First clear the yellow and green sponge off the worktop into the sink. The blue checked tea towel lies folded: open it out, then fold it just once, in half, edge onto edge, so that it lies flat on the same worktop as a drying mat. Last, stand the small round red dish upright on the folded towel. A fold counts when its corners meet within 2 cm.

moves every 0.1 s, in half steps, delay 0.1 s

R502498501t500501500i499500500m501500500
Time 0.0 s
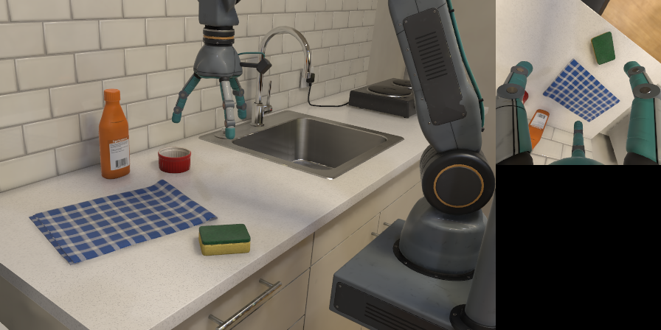C521 R491564482500600500438500422142t500418647i571541647m429541647e565484461

R505516490500510500500t500512500i490494500m510494500
R510542472500524500500
R514566456500538500500t500510499i491495499m509495499
R516578447500544500500t500507499i491495499m509495499
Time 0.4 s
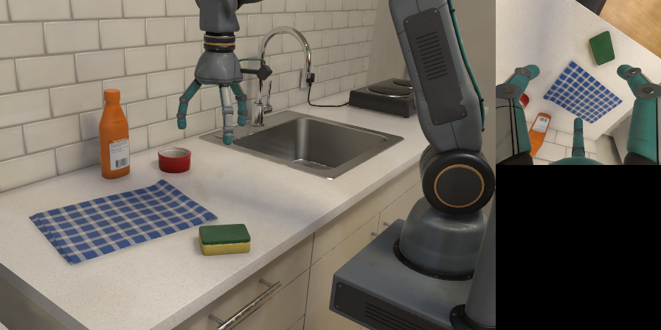C521 R492570479500600500429500429123t500430647i560535647m440535647e565484460

R517582447500546500500t500506500i496498500m504498500
R517582447500546500500t500505500i496498500m504498500
R517582447498546501500t500498501i494496501m506496501
R517580447499546502500t500508502i480488500m520488500
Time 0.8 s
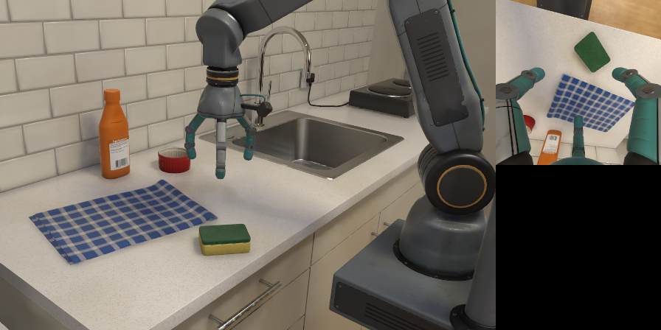C521 R495583471501600500415501448111t500436647i555532647m445532647e564484458

R517580447499546502500t500501500i499499500m501499500
R517580447500546500500t500512500i490495500m510495500
R515564458500536500500t500498498i510506499m490506499
R509536474t500497499
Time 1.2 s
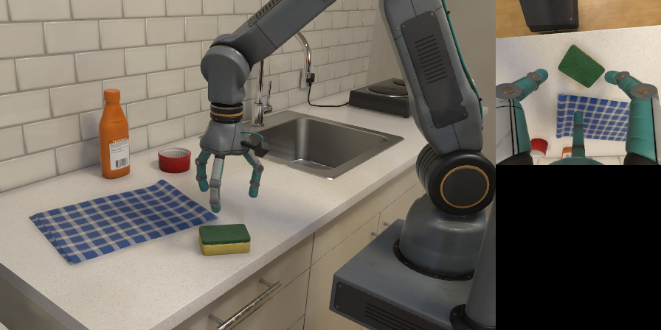C521 R497597461500600500404500473091t500443647i545526647m455526647e560486455

R504512493
Rt500498500
hold
hold
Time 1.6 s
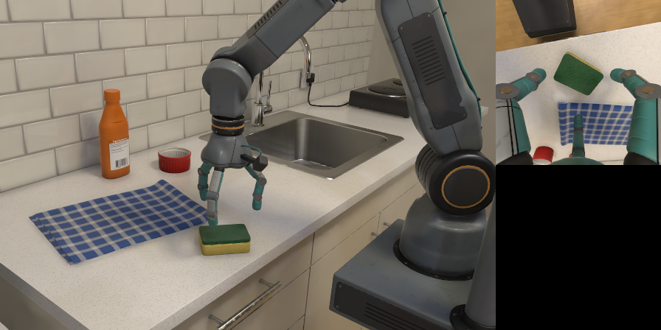C521 R498600459500600500402500478108t500438647i554531646m446531646e558486454

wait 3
R502496501
hold
hold
R501498502
hold
hold
R505544503500502500500
R507588502
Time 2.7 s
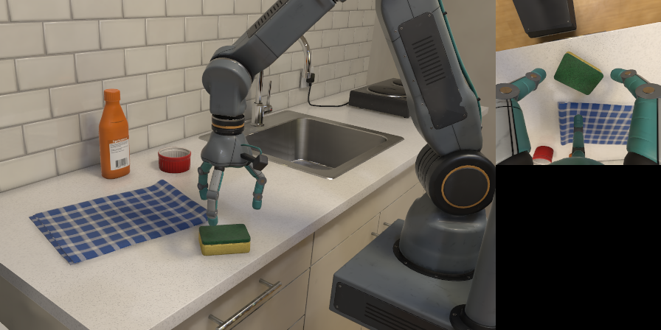C521 R498600459500600500402500478108t500438647i554531646m446531646e558487454

R507608502
R505594503
R504558501
hold
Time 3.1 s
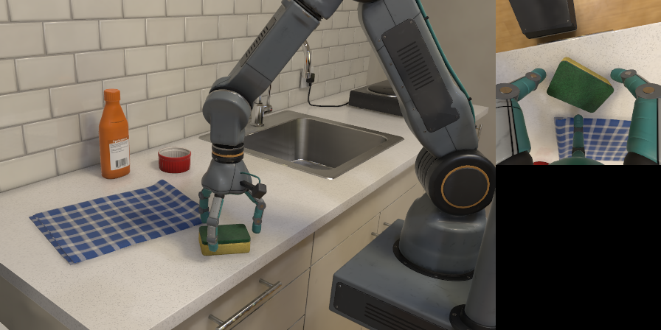C521 R499616459501600500402501479108t500438647i554531646m446531646e547493455

hold
Rt500509500i494497500m506497500
Rt500515500i489494500m511493500
R501498502i489493500m511493500
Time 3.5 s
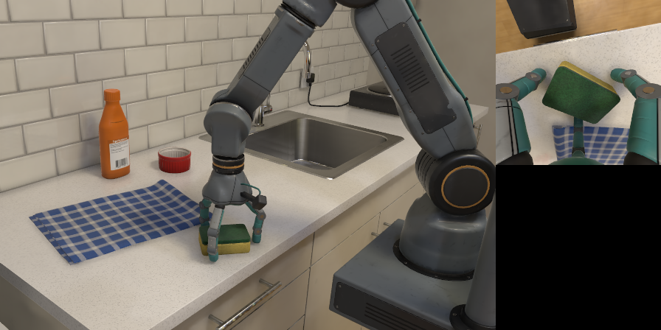C521 R499618459500600500402500479101t500443647i551530646m449530646e547493455

Rt500506500i489494500m511494500
Ri489494500m511494500
Rt500502500i490494500m511494500
Rt500511500i496497500m504498500
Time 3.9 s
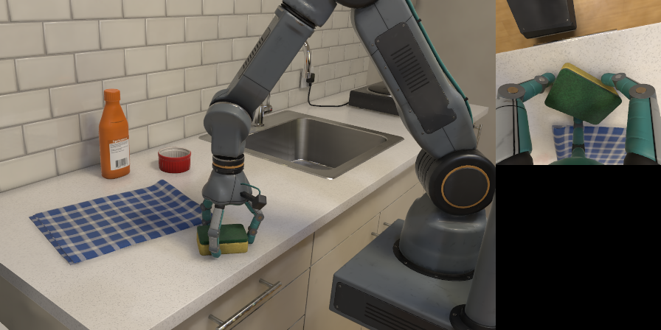C521 R499618459500600500402500479077t500452647i539523646m461523646e547493455

Rt500512500i496498500m504498500
Rt500506500i495498500m504498500
Rt500506500
hold
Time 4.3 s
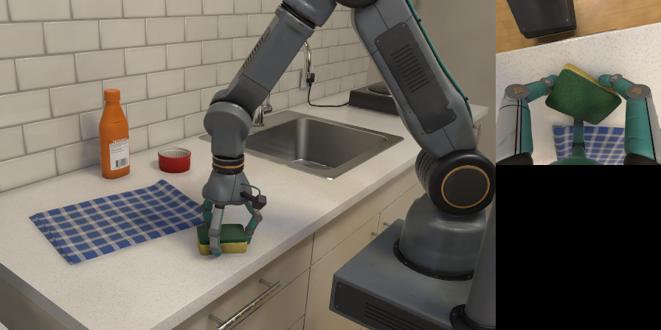C521 R499618459500600500402500479066t500460647i536521647m464521647e547493455

Rt500505499i496497499m504497499
Rt500510497i489493497m512493497
Rt500515496i482489495m518489495
Rt500515496i482489494m518489494
Rt500513497i485491495m515491495
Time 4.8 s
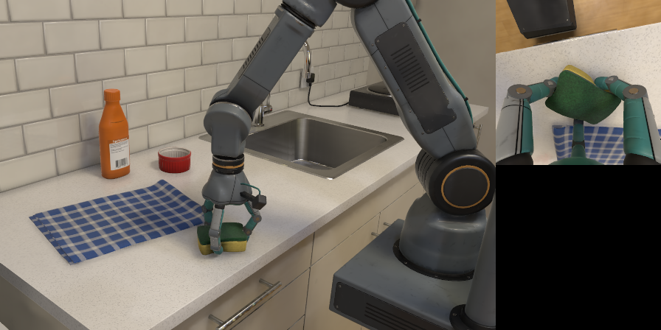C521 R499618459500600500402500479051t500466646i529517645m471517645e547493455

Rt500508499i491494498m509495498
Rt500504500i495497500m505497500
Rt500502500i497498500m503499500
Ri497498500m503499500
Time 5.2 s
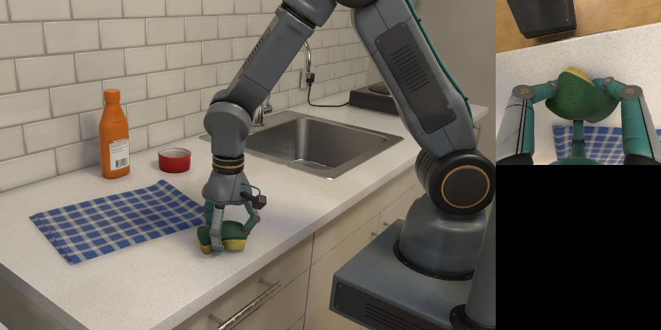C521 R499618459500600500402500479046t500469646i527516646m473515646e547493455

Rt500502500i497498500m502499500
Rt500502500i498499500
Rt500502500m502498500
Ri497498499m503498499
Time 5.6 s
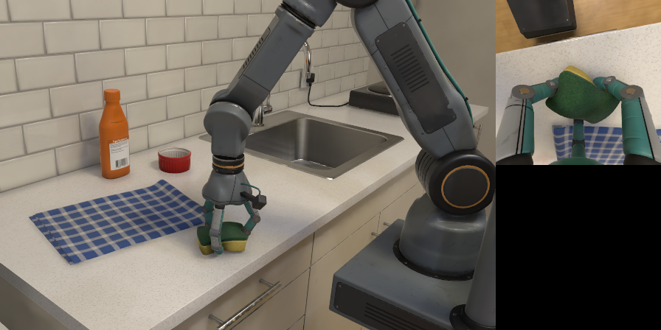C521 R499618460500600500402500479052t500467647i530517647m471517647e547493455

Rt500503499i497498499m503498499
Rt500503499m503498499
hold
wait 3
R502452501i496498499
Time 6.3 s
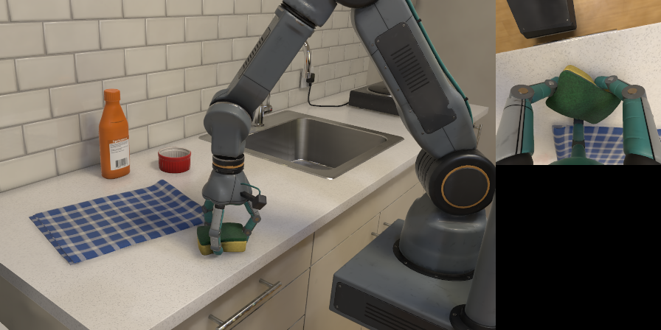C521 R499618459500600500402500479056t500465647i532519647m468518647e547493455

R504410507
R514390533
R528404565
R539440597
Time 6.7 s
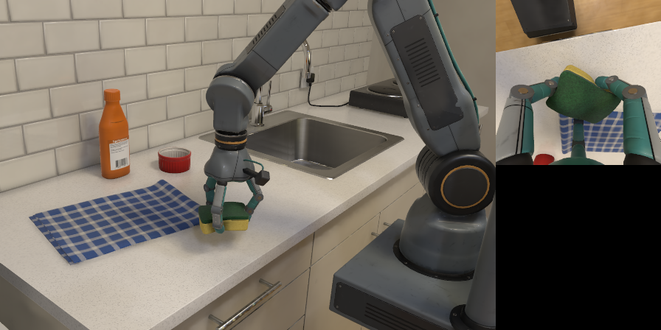C521 R500605462500600500402500479056t500465647i532519647m468518647e555488455

R545472616
R548494626
R549500629
R552502631
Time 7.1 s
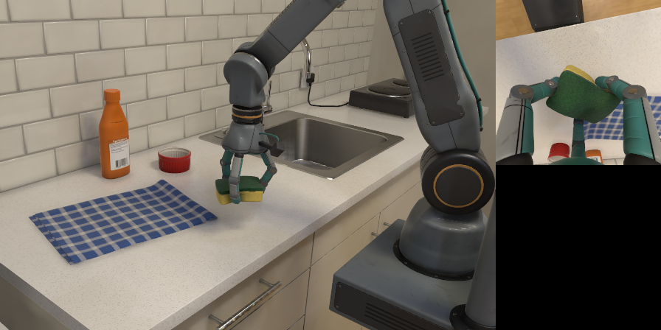C521 R507600481500600500402500479057t500465647i532519647m468518647e563485462

R552502631
R552502631
R550502631
R550502631
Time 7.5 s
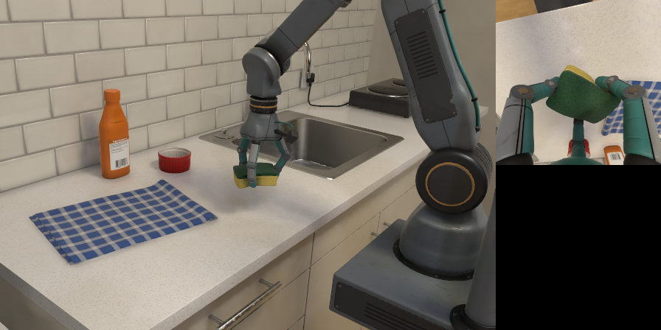C521 R517600506500600499402500479057t500465647i532519647m468518647e567486474

R549502629
R549502629
R551502629
R552502631
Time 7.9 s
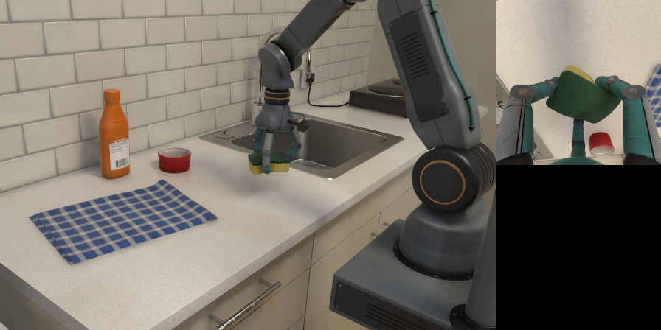C521 R525601525500600499402500479057t500465647i532519647m468518647e568488482

R552502631
R550502631
R549500629
R551500629
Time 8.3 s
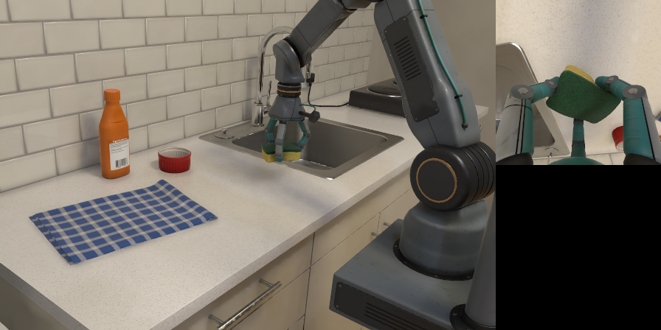C521 R534601548500600499402500479057t500465647i532519647m468518647e570492494

R551500629
R551502629
R549502627
R549502627
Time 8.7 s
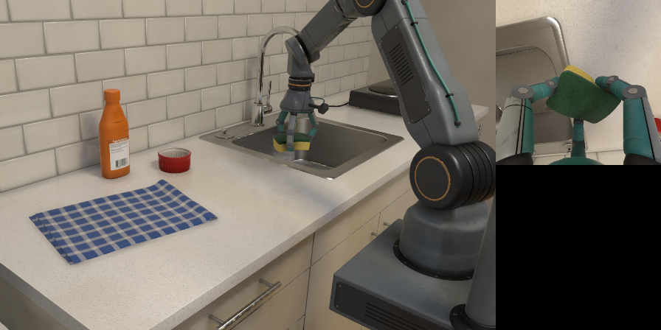C521 R542601570500600499402500479057t500465647i532519647m468518647e573499507

R550502627
R551504629
R550510627
R546534618
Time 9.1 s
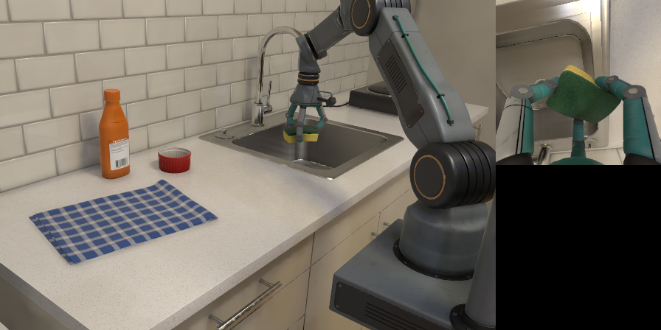C521 R552602594500600499402500479057t500465647i532519647m468518647e576514524

R541562603
R530594572
R518614545
R508628519
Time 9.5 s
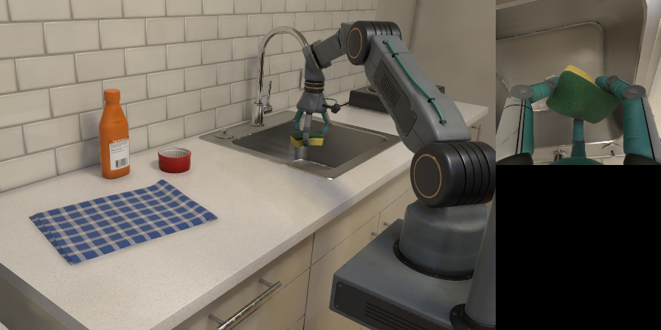C521 R558616609500600499402500479057t500465647i532519647m468518647e578532536

R502634506
R499636498
R499636496
R499632498
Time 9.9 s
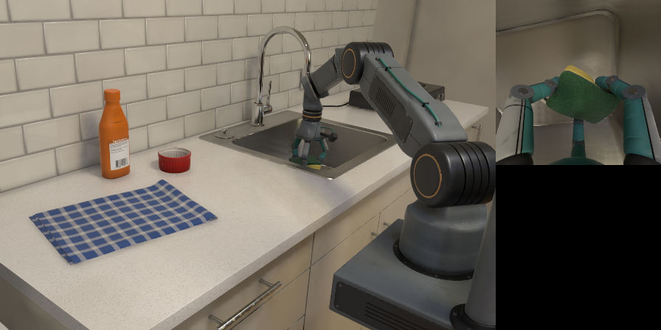C521 R558637610500600499402500479057t500465647i532519647m468518647e577541540

R499624498
R499602498
R501578498
R501544498
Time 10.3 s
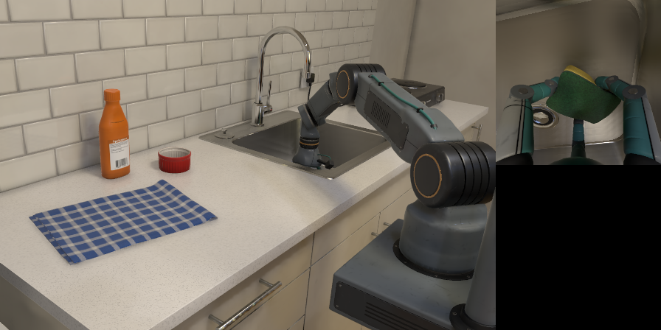C521 R558657610500600500402500479057t500465647i532519647m468518647e576554543

R502520499
hold
R499500498
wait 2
Rt500501500i498498500m501499500
Rt500489501i508504501m491505501
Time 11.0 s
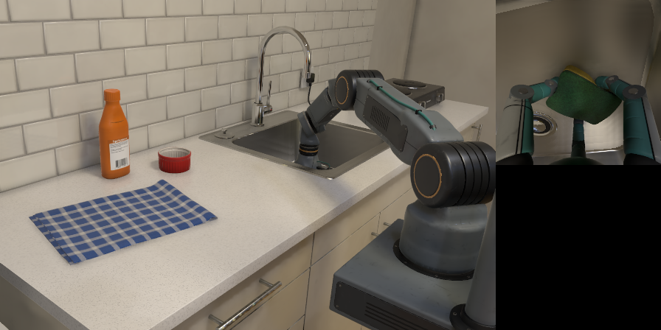C521 R558661610500600500402500479056t500465647i532519647m468518647e576558544

Rt500476500i519510500m480511500
Rt500475499i521512499m479512499
Rt500481498i520511498m481511498
Rt500492499i515509498m486508498
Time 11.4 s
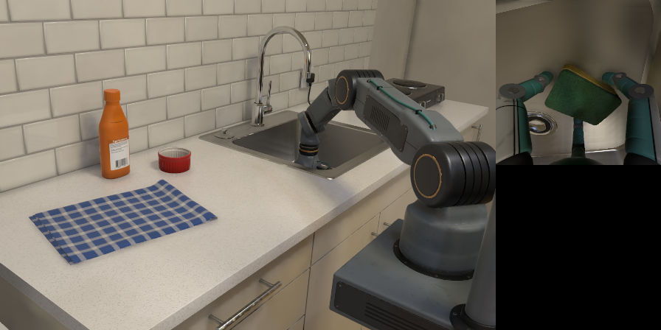C521 R558661610500600500402500479093t500444648i546527647m453527648e576558544

Rm490506498
Ri501500500m499501500
Ri496498501m504498501
Rm505497501
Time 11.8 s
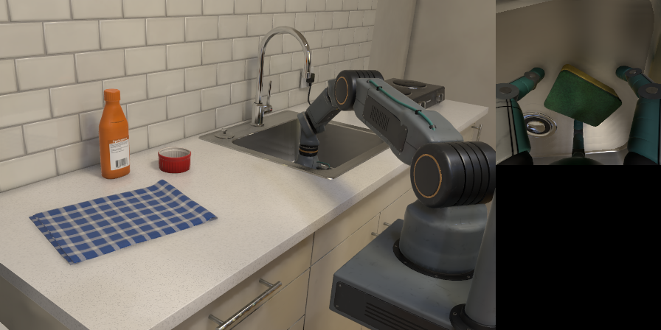C521 R558662610500600500402500479119t500436647i559534646m440535646e576558544

hold
Ri498499500
Ri499499500
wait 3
R502474499
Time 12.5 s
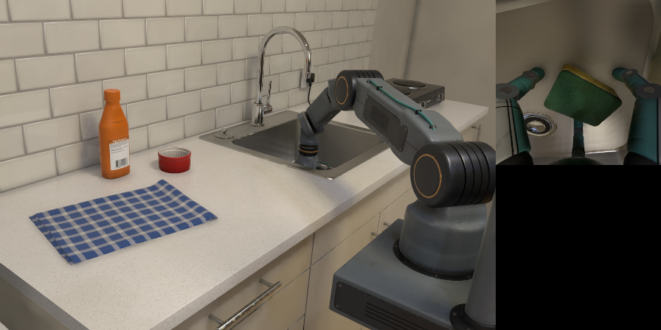C521 R558661610500600500402500479113t500436647i556532647m444532647e576558544

R500430500
R500390500
R500366500
R499364498
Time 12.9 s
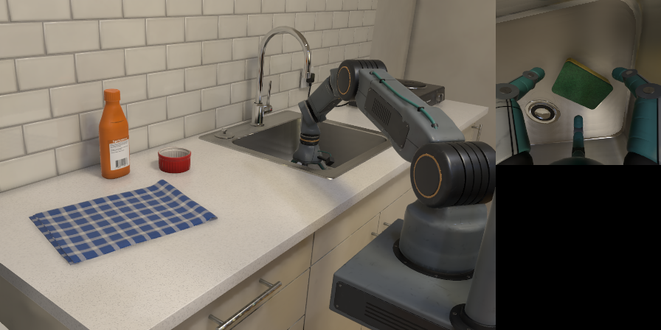C521 R558650610500600500402500479113t500436647i556532647m444532647e577552543

R499362498
R497362497
R497362497498500501500
R485366492
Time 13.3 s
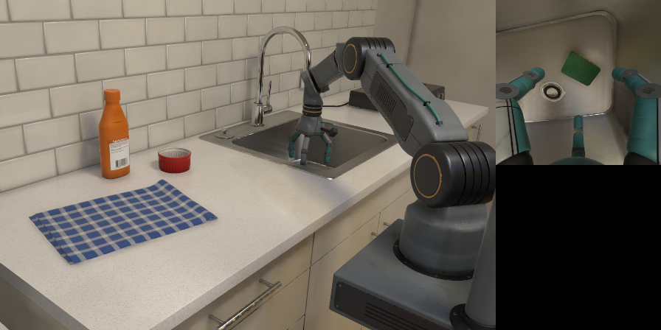C521 R558626610500600501402500479113t500436647i556532647m444532647e578538539

R471370486
R448386472501500502500
R423408458506496507500
R404438445509494510500
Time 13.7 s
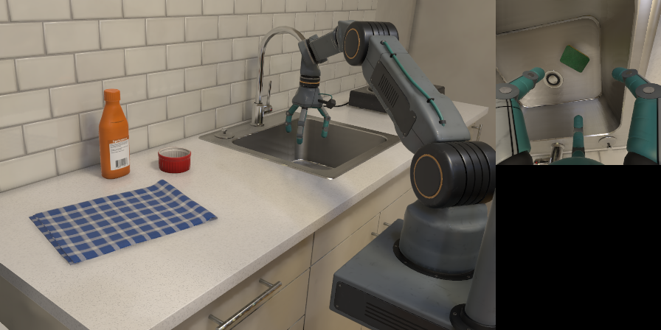C521 R552605607499600501402499479113t500436647i556532647m444532647e576529534

R390464439510494512500
R385484436510494512500
R382494435510494512500
R382498435510494514500
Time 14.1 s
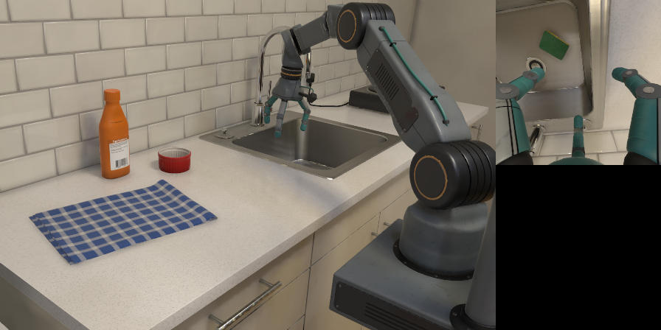C521 R533599598493600507403495475113t500436647i556532647m444532647e570518525

R382498435510494514500
R382500435510494512500
R382500435510494512500
R382500435510494512500
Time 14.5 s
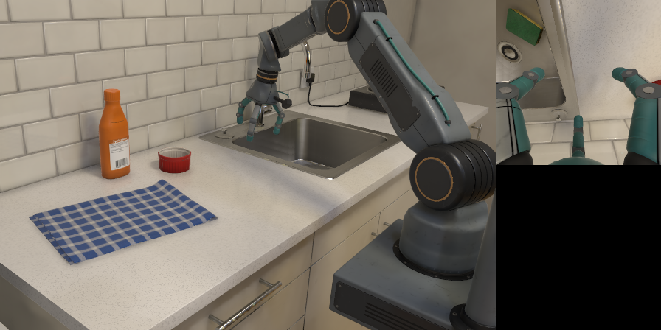C521 R510600586485598513405489471113t500436647i556532647m444532647e560513515

R382500435510494512500
R382498435510494512500
R382498435510494512500
R382500435510494514500
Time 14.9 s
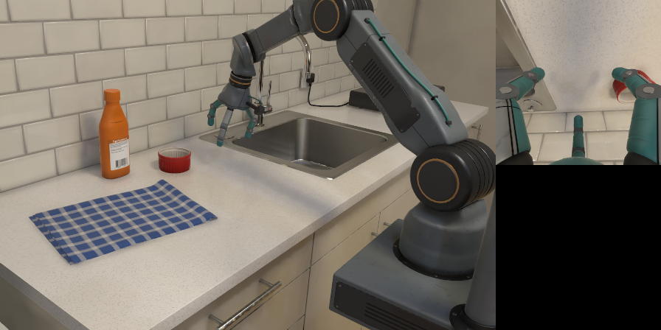C521 R492600576479596517407486467113t500436647i556532647m444532647e554512510

R382500435510494514500
R382500435510494514500
R383500437510494512500
R403500448509496510500
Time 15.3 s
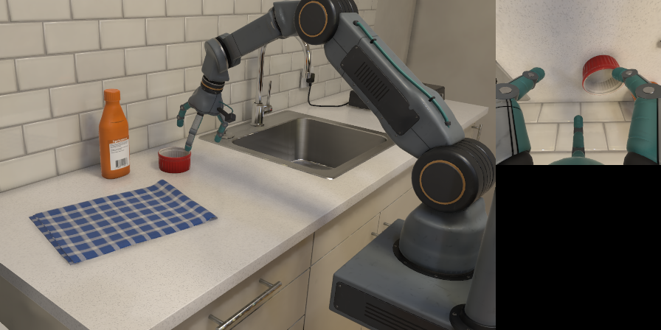C521 R468600565471593523409481463113t500436647i556532647m444532647e543515502

R442498467
R477498486
hold
hold
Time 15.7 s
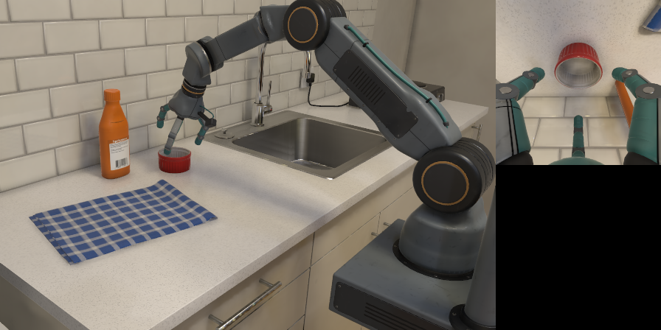C521 R460600561469592525410480462113t500436647i556532647m444532647e539516499

hold
hold
hold
R504496499
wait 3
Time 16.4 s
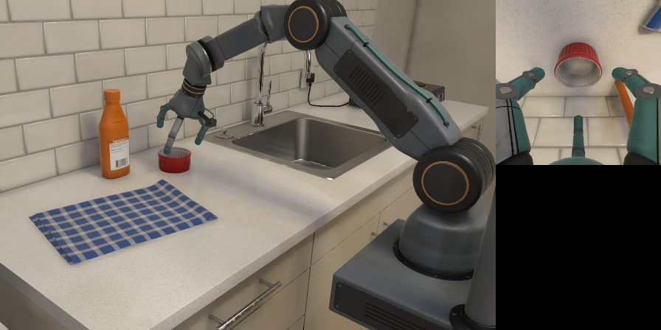C521 R460600561468591525410480461113t500436647i556532647m444532647e539516499

R495538506
R491574511
R491596511
R493582506
R500552500
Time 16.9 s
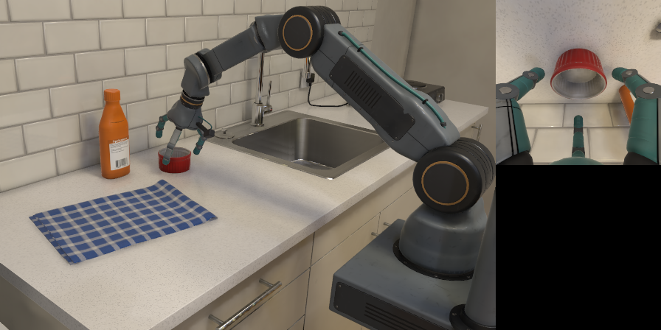C521 R459612562469592525410480462113t500436647i556532647m444532647e535523502

hold
R502506499
hold
hold
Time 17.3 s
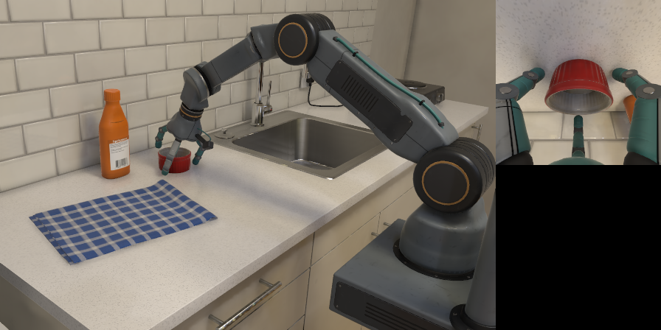C521 R459616562469592525410480461112t500436647i555533646m444532647e535524503

Rt500505500i495496500m505497500
Rt500511500i490493500m510494500
Rt500511500i490493500m510494500
Rt500510500i489493500m510494500
Rt500506500i500499500m510494500
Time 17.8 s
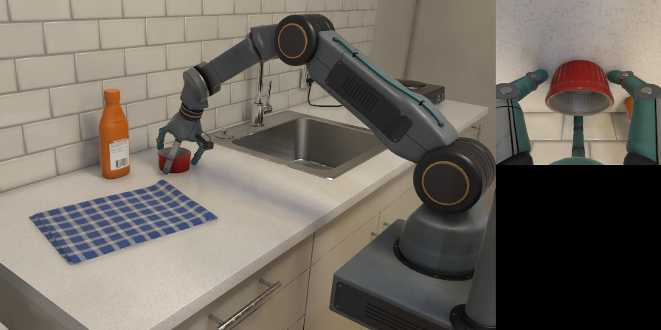C521 R459616562469592525410480461096t500443646i548528646m452528647e535525503

Rt500505500m504498500
Rt500496501i497498501
Rt500500501i491494500m507496499
Rt500505500i485491498m513492498
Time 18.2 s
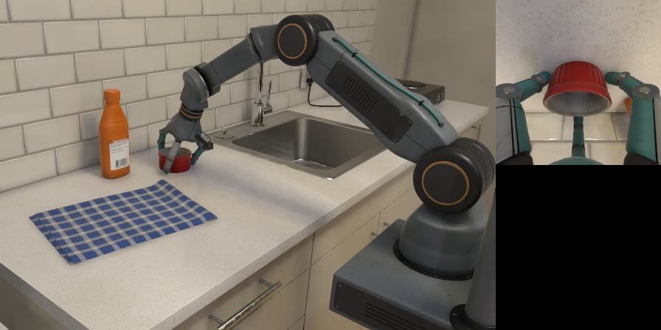C521 R459616562469592525410480461087t500447646i545527646m457525647e535525503

Rt500508500i484491498m514492498
hold
Ri486492498
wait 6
Ri487491498
hold
hold
hold
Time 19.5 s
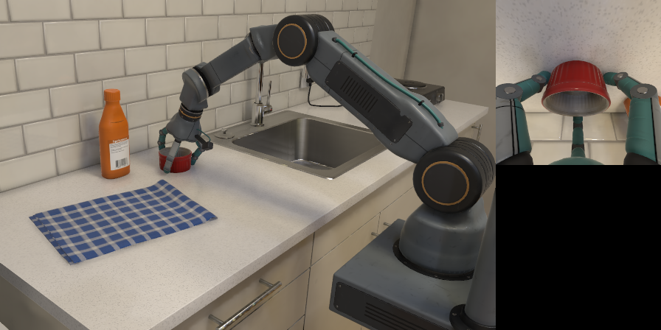C521 R459616562469592525410480461085t500446647i543525646m459523647e535525503

R484484524
R464470548
R452468564
R454478564
R457490559
